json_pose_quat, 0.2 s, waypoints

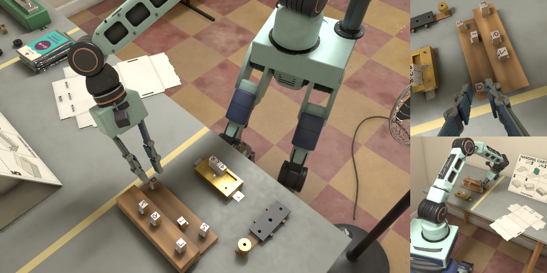R 595 -148 876, 17 46 -87, 93 -36 -1, 27. Base. Camera 918 164 1557, -54 -28 -79, -46 89 0
{"arm": {"position": [0.595, -0.148, 0.876], "rotation": [0.145, -0.798, -0.547, -0.205], "gripper": 0.027}, "base": [0.000, 0.000, 0.000]}

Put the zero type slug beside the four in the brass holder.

{"arm": {"position": [0.597, -0.142, 0.863], "gripper": 0.029}}
